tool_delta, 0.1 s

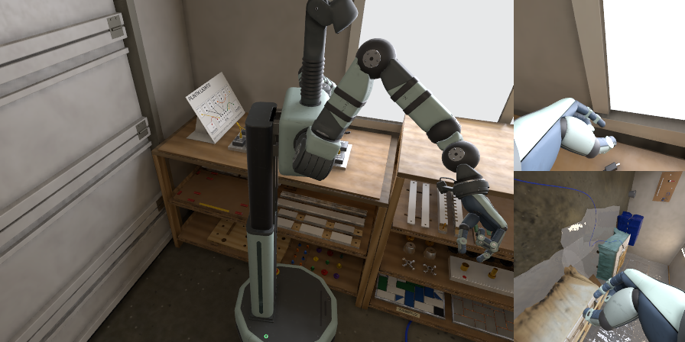R 422 544 456, -50 64 -59, 82 14 -55, 11, tips 12 22 104, 13 56 105, 5 37 62, -8 34 55. L 501 851 1730, 63 75 19, 30 0 -95, 11, tips 13 -23 105, 13 -56 105, 5 -36 62, -8 -34 55. Base. Camera 996, -2 58 81, 100 3 0

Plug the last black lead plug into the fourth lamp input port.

R500500500500500500501t499500500i500500500m500501500r499500499 L489500509500500500499t500501499i500500500m500500500r500500499 B500500500
